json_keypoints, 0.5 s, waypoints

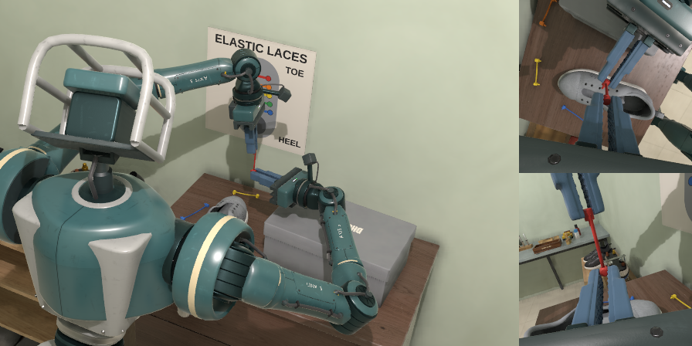R 539 -74 195, 18 98 -6, 98 -18 0, 8. L 541 -54 269, 2 -13 -99, -98 -18 0, 8. Base. Camera -767 -614 1113, 78 32 -54, 42 -91 7
{"right": {"points": [517.7, -192.1, 202.2, 525.8, -71.7, 195.5, 552.9, -76.7, 195.5]}, "left": {"points": [537.9, -38.6, 387.5, 527.0, -56.8, 268.6, 554.1, -52.0, 268.5]}, "base": [0.0, 0.0, 0.000]}

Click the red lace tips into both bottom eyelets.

{"right": {"points": [542.0, -162.0, 223.3, 540.1, -54.8, 167.9, 564.1, -59.9, 163.0]}, "left": {"points": [564.8, 11.1, 325.0, 540.8, -21.8, 211.4, 563.7, -12.7, 206.7]}, "base": [0.0, -0.1, 0.000]}
